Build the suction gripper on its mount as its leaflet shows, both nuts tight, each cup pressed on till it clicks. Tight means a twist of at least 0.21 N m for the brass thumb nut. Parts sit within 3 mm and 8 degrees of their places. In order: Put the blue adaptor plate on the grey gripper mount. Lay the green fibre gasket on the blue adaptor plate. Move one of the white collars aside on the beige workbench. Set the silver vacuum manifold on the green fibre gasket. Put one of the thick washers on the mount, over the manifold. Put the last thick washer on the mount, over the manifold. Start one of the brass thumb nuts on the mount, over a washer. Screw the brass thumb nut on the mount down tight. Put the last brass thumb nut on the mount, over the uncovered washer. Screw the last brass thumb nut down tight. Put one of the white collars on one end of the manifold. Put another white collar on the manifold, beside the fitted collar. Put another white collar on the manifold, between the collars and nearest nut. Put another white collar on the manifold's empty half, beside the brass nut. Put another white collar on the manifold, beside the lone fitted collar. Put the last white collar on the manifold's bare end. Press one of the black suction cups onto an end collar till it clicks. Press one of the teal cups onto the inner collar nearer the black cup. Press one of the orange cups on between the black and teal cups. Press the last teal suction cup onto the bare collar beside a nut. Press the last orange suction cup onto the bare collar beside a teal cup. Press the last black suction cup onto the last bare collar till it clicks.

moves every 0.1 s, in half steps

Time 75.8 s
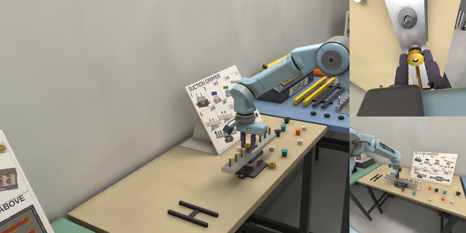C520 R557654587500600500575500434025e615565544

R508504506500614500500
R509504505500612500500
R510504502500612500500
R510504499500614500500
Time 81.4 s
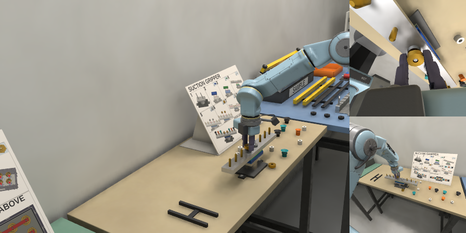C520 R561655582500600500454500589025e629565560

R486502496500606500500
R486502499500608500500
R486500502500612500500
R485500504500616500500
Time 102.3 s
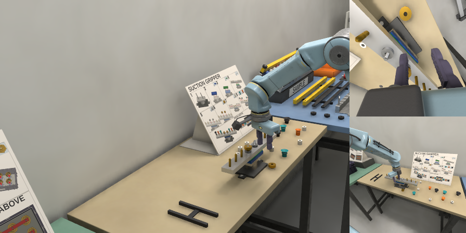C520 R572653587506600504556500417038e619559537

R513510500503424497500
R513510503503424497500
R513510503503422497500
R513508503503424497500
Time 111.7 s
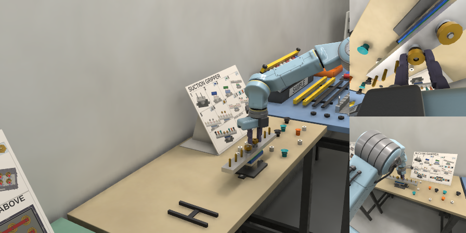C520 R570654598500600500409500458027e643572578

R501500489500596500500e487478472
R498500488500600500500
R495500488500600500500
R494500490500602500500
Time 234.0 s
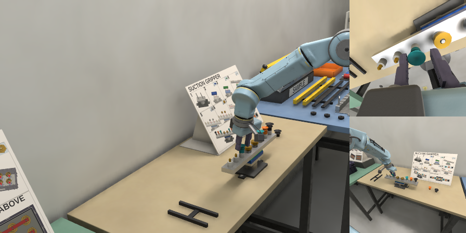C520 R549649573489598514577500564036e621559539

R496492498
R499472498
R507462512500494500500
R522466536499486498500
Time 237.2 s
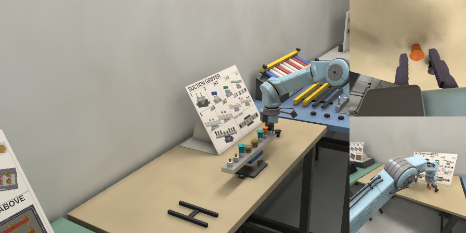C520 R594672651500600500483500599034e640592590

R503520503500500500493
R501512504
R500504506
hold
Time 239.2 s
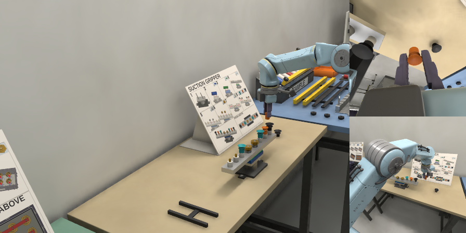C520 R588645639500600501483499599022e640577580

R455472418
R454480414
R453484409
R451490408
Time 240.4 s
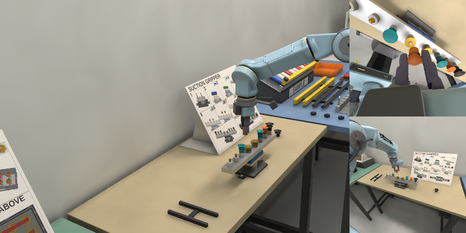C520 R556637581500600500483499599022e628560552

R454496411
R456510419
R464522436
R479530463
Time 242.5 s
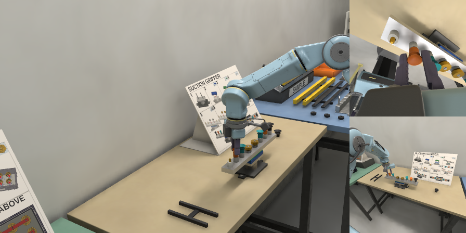C520 R546649564500600500483500599022e619564547

R500512500
R500514500
R500518500
R498500501500500500500
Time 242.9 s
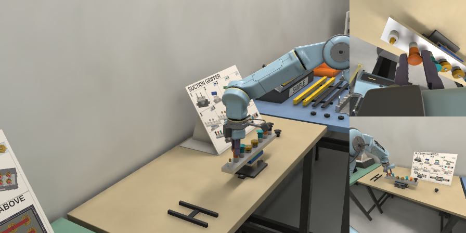C520 R546650564499600501483499599022e618564547

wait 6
R500502500
hold
hold
R498502501500500500514
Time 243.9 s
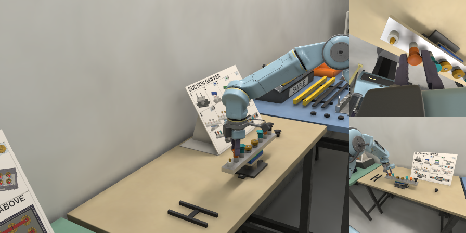C520 R546650564500600501484499599022e618564547

R498502501500500500509
R500502503
hold
R500502500
R500500497
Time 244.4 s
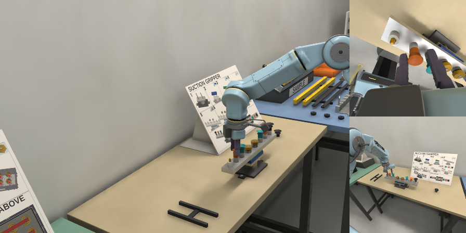C520 R546650564500600501484499599032e618564547

R500490497500500500511
R502474496
R508464509
R520466533
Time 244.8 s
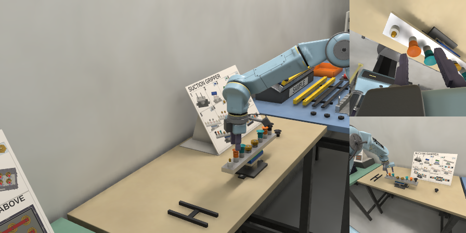C520 R548644565499600501483499599043e620562546

R537478560
R550490581
R556496591
R557498596
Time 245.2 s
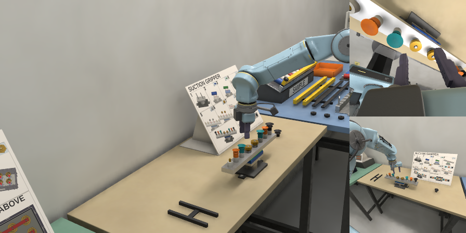C520 R557642581499600501483499599043e627560551

R556498591
R554498593
R554498593
R557500596
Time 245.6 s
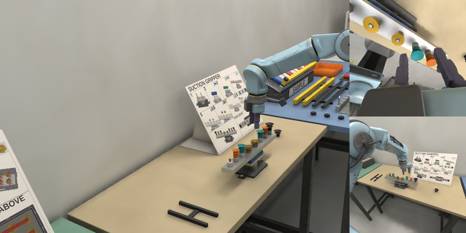C520 R571641604499600500483500599043e634562560

R559500592
R559500592
R556500589
R557500593
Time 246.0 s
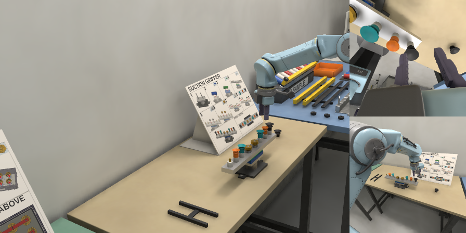C520 R582641621499600500483499599043e639565568

R556504591
R557504593
R553510591
R552520590
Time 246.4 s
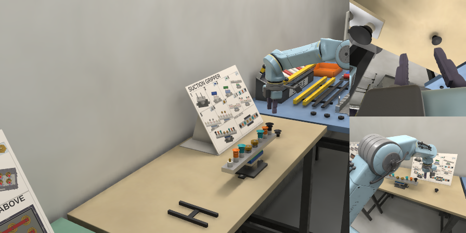C520 R594642641499600500483500599043e643573578

R549538584
R545556575
R535572557500500500500
R521580534e510550536
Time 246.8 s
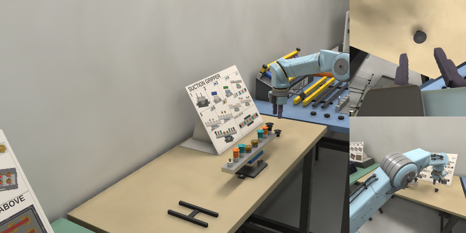C520 R604654658500600500483500599043e645586589

R513572518e509538526
R505556506
R501534502
R500514500
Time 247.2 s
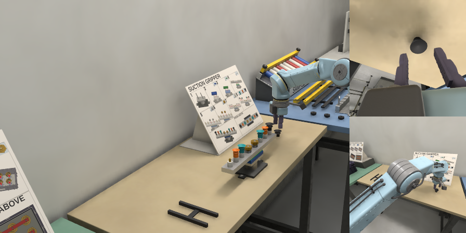C520 R606667660500600500483500599043e646592593

hold
hold
hold
R500510500
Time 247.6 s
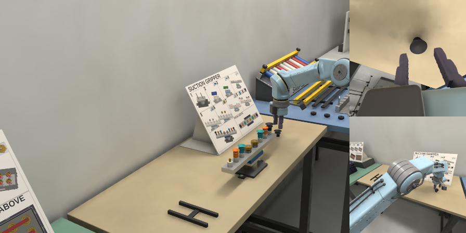C520 R606667660500600500483500599043e646592593

R500518500
R498524501
R501524502
R500522500
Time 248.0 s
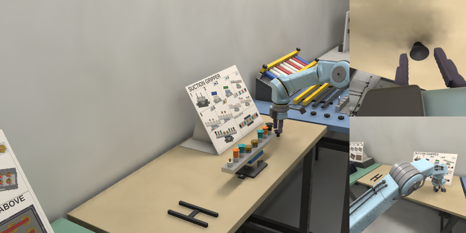C520 R606672660500600500483500599043e646595594

R501518502500500500492
R500512503
R500506506
R498502504
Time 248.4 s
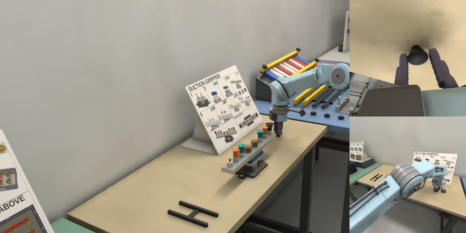C520 R606674661500600500483500599035e646596595

hold
hold
R500498500500500500465
hold
hold
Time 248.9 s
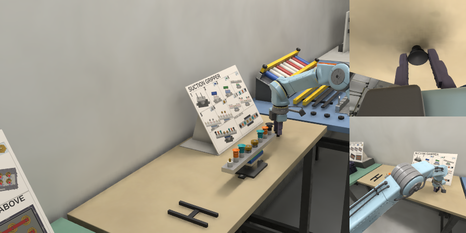C520 R605674661500600500483500599032e646597595

hold
hold
hold
hold
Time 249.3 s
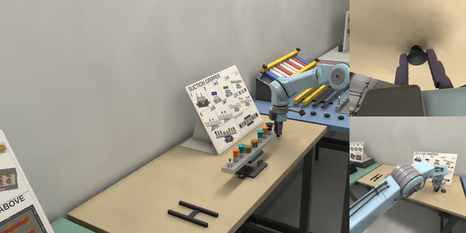C520 R605674661500600500483500599030e646597595

hold
R500484500
R500464500
R500438500
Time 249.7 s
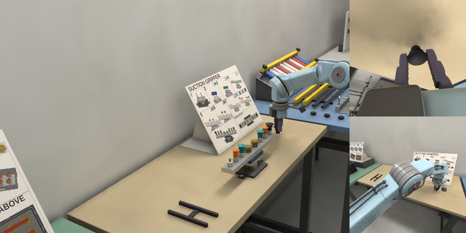C520 R605669661500600500483500599030e646595594

R502420499
R498406494
R491404486
R475416464
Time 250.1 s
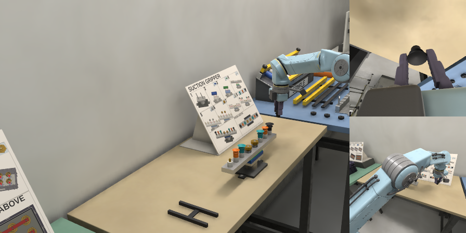C520 R604649659499600500484499599030e645587590

R461432438
R453454422
R451470416
R449482415
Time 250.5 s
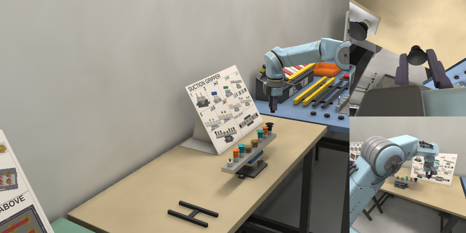C520 R594640642500600500483500599030e643574579

R446488414
R446496414
R445502410e486470462
R445504410
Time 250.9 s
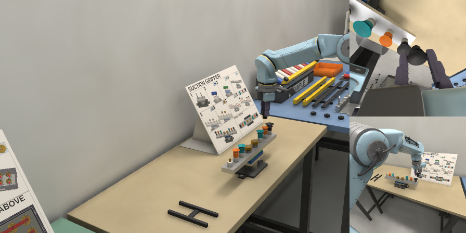C520 R582639622500600500484500599030e640566570

R445504410
R444502409
R447500412
R445500410
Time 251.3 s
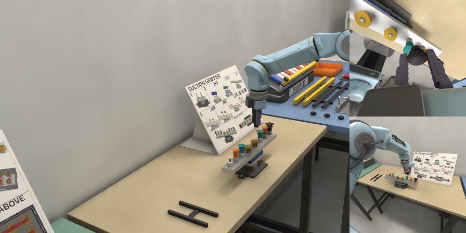C520 R570639602500600500484500599030e635562561

R447502412
R448500413
R447500412
R445500413
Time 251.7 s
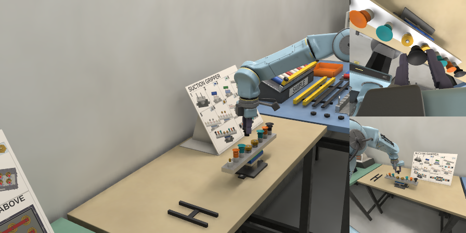C520 R559640585500600500484500599030e629560553

R448502416
R446500414
R446500414
R452502418
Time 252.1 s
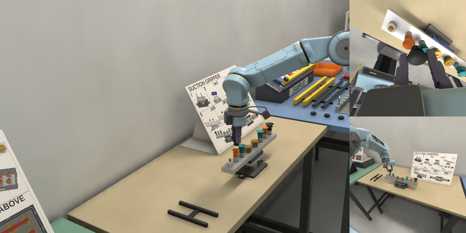C520 R546640564500600500483500599030e622561545

R458504428
R471514453
R484524474
R495518491
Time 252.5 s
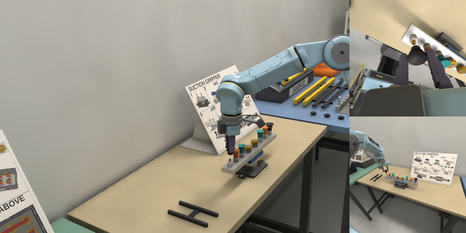C520 R541643555500600500483500599030e616563541

hold
hold
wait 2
R500506500
R500510500
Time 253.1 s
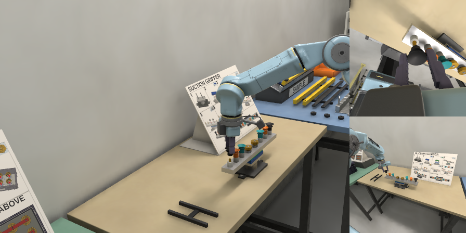C520 R541644555500600500483500599030e616563541

R498512501
R497510500
R499508498
R502508499
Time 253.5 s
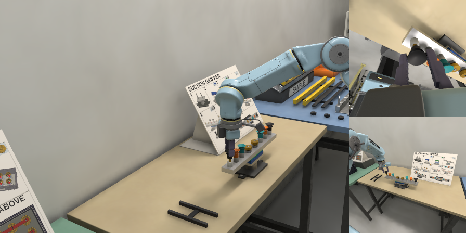C520 R541646555500600500483500599030e615564541

R500510500
R499510498
R499510498
R500510500
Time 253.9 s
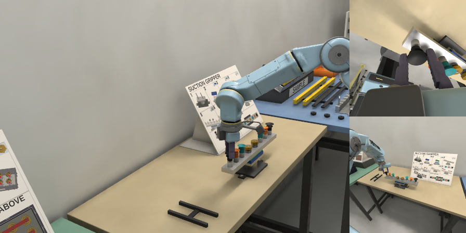C520 R541648554500600500483500599030e615564542

R500510500
R500510500
R499512498
R500516500
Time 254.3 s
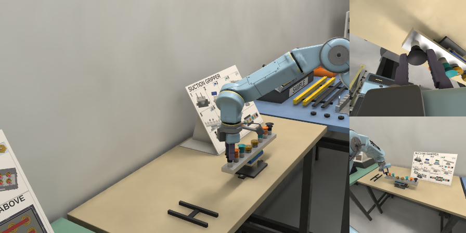C520 R541649554499600501484499599030e614565542

R498500501500500500500
R500500500
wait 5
R502502499
hold
hold
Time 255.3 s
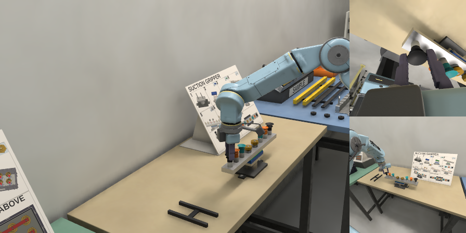C520 R541649554499600500484500599030e614565542

R500500500
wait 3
R500500500500500500514
R500500500500500500510
hold
